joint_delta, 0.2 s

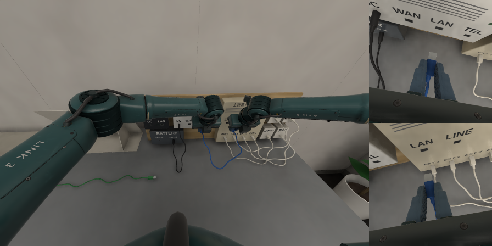R joints 112 51 -123 105 -111 53 -117, 559 -259 964, 53 0 -85, 0 -100 0, 14. L joints 95 -7 -102 68 -111 74 -98, 561 -107 964, 51 0 -86, 1 -100 0, 14. Torso joints 394. Base. Camera 117 -4 1336, 80 -4 -60, -5 -100 0

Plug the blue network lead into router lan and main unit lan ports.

R472474504447504479488486 L480482495433503474453486
